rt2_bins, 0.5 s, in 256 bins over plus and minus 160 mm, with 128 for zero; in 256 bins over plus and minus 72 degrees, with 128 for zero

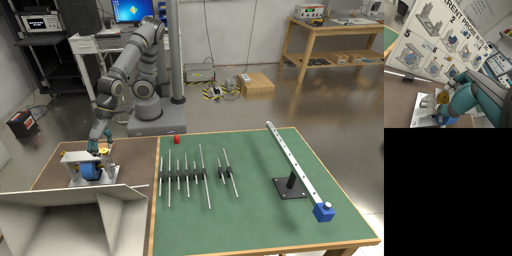R 445 -108 139, 1 0 -100, 84 -54 0, 35, tips 13 16 104, 17 63 105, 3 64 106. Base. Camera 1022 159 637, -80 5 -60, 9 100 -2

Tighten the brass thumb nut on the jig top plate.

0 127 128 126 128 129 220 142 128 128 128 128 128 128 128 128 128 128 128 128
